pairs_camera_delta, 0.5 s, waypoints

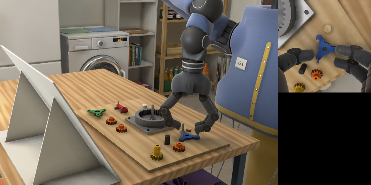R 143 108 1010, -3 95 31, 98 8 -16, 39, tips 0 -32 159, 15 30 160, -15 30 160. Camera 450, 3 -95 -31

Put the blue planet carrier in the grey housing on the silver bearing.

position x=-1 y=+21 z=+8 grip=+1 thumb thumb_x=+0 thumb_y=+0 thumb_z=+0 index index_x=+0 index_y=+0 index_z=+0 middle middle_x=+0 middle_y=+1 middle_z=+0
